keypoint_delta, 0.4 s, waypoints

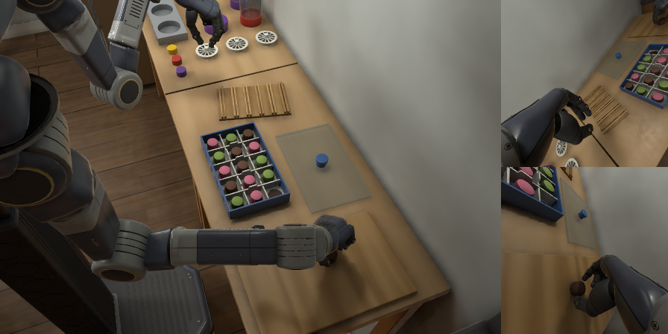R 172 812 399, 31 95 -11, 42 -3 91, 20, tips 15 22 124, 16 72 125, 6 43 74, -10 40 66, -21 39 60. L -114 640 908, 0 100 0, -100 0 5, 13, tips 15 -33 124, 24 -61 126, 6 -61 126, -10 -40 66, -22 -39 59. Base. Camera 852, 0 79 61, 100 0 0

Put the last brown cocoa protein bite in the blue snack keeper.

R500500500502500506497500494t500504500i500495500m500501500r500500500l500500500 L500500500496500500505500500t500500500i500501500m500500500r500500500l500500500 B500500500
